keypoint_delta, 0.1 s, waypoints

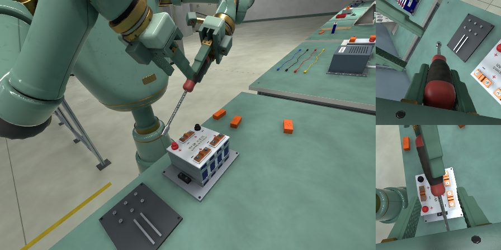R -39 109 375, 38 82 43, 75 1 -67, 53. L 2 136 420, -55 57 -61, 12 77 62, 29. Base. Camera 504, -9 57 82, 99 15 0

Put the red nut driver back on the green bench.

R504510506505499496496499504 L499499500500493494502508506 B500500500
